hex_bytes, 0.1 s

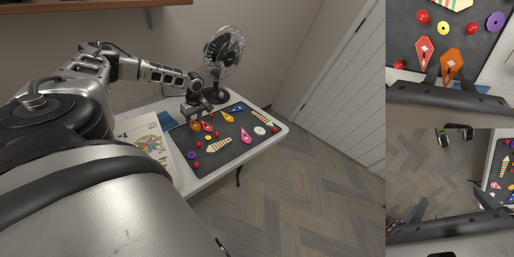R 338 129 56, 0 100 0, -66 0 75, 110. L 5 456 480, 0 100 0, -85 0 -52, 45. Base. Head 49 46. Camera 1267, 0 72 70, 100 0 0

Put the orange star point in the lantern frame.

80080080080080080000077D8AF7D07FB7FD7EEAE1800800800800800
